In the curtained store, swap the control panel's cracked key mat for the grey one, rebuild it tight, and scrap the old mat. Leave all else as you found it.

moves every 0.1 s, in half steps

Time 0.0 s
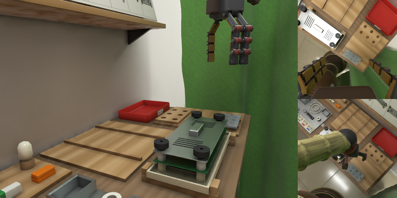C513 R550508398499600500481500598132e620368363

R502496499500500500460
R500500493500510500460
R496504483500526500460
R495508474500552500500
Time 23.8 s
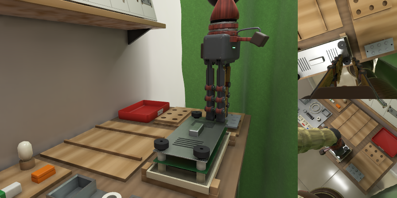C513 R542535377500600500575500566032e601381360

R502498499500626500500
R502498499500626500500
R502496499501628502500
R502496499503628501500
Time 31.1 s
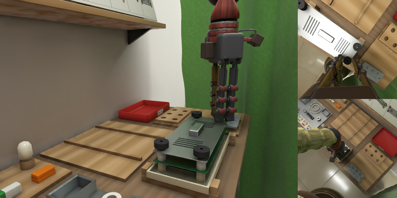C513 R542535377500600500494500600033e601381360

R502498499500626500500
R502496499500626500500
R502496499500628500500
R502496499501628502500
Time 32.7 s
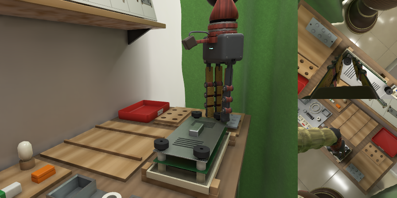C513 R542535377500600500526500403033e601381360

R502496499501498502489
R502496499501494502500
R502496499500486500500
R502496499500472500500
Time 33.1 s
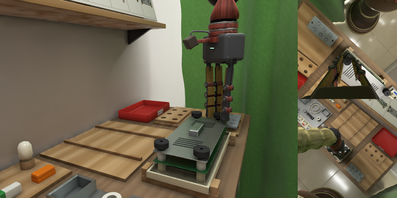C513 R542535377500600501533501405026e601381360

R502496499498434501500
R503496501498398501500
R503496501500378500500
R503496501500374500500
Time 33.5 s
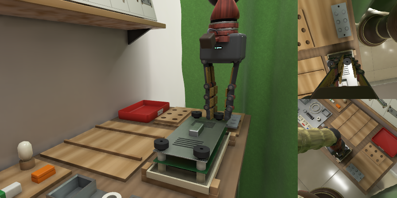C513 R542535377499600501587501450024e602381360

R502496499499372498500
R502496499499372498500
R503496498500374500500
R503496498500374500500
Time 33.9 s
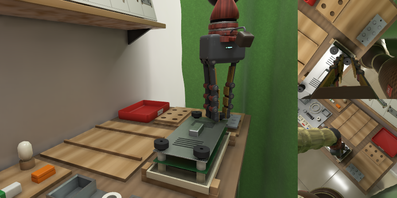C513 R542535377500600501597500526024e601381360

R503496498499374498500
R504496500499372498500
R504496500499372498500
R504496500500374500500
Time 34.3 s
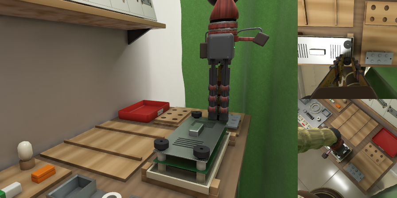C513 R542535377500600500529500596024e601381360

R504496500500374500500
R504496500499374498500
R504496500499372498500
R504496500499372498500
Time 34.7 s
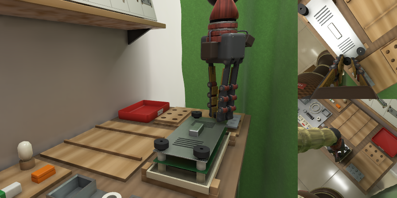C513 R542535377499600500443500582024e601381360

R504496500500374500500
R504498500500374500500
R506498501500374500500
R506498501500374500500
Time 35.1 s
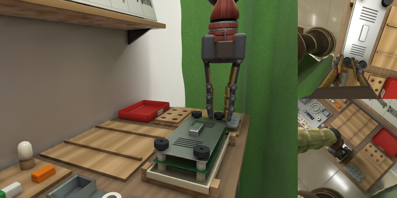C513 R542535377499600500400499507024e602381360

R506498501502372499500
R503498501502372499500
R503498501499374498500
R503496501499382498500
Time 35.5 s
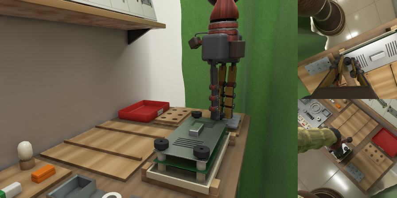C513 R542535377500600500432500427024e601381360

R503494501500424500500
R503490501501468502500
hold
hold
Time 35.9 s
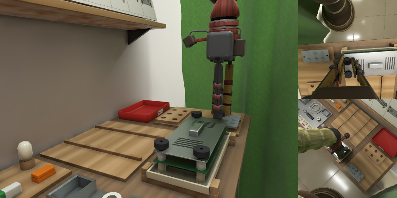C513 R542534377499600500452500413024e602380360

hold
R503482501502520499500
R503468508502540499500
R505460533500570500500
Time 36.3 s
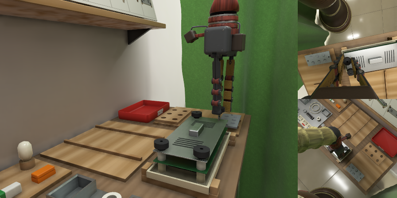C513 R542530378500600501436500423024e604379359

R508466559500594500500
R507476581500610500500
R508488593500614500500
R508494597500614500500
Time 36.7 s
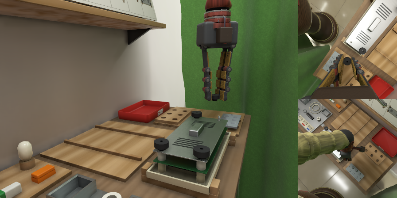C513 R544527395500600499401499490024e606378366

R508496597502614499500
R507496596503614498500
R510498593503614498500
R510496596503614501500
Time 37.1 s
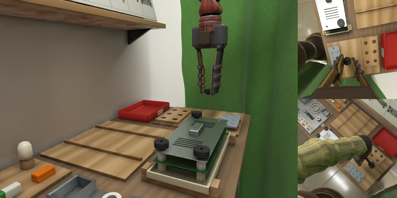C513 R545527415500600499424500565024e606381376

R510496596503614501500
R510500596503614501500
R508508593502614499500
R508530583502612499500
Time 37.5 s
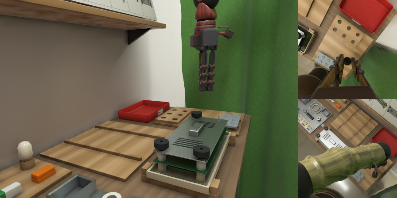C513 R546528435500600499495501600024e605385386

R506552568502604499500
R507572543502580499500
R504576521503554501500
R503560505503526501500
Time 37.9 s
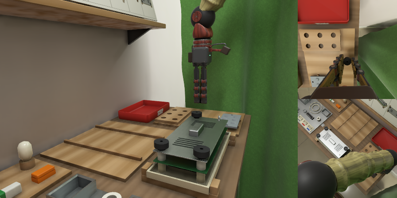C513 R547543443500600499545501589024e600395396

R503538498503508501500
R502514499
hold
hold
hold
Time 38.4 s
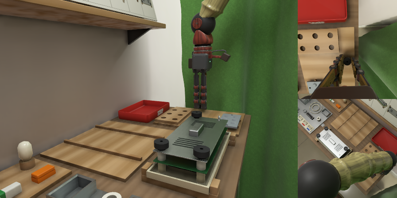C513 R547546444500600500546500589024e598398397

R501498497
R501500497
R503502498
R503504498
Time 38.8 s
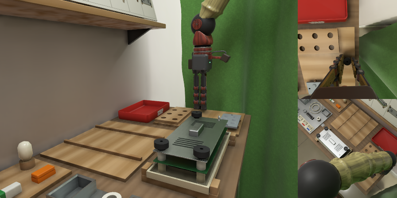C513 R547547443500600500546500589024e598398397

R502506499
R502506499
R502504499
R503504498
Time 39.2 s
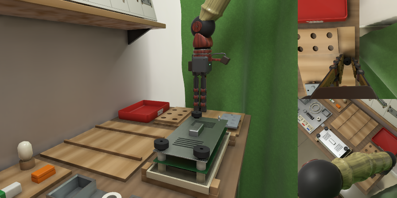C513 R547549444500600500546500589024e597399398

R503502498
R503504498
R503496498
hold
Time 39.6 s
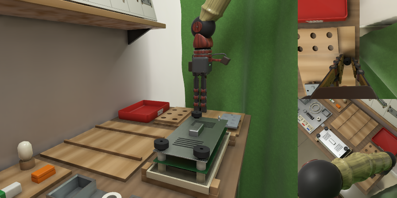C513 R547549443500600500546500589024e597400398

R502496499
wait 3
R503496498500500500514
hold
hold
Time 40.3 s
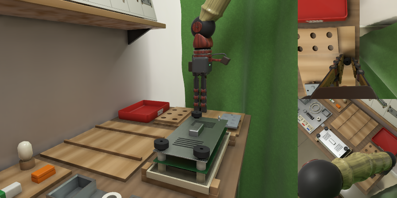C513 R547549443500600500546500589024e597400398

R502496499
hold
hold
hold
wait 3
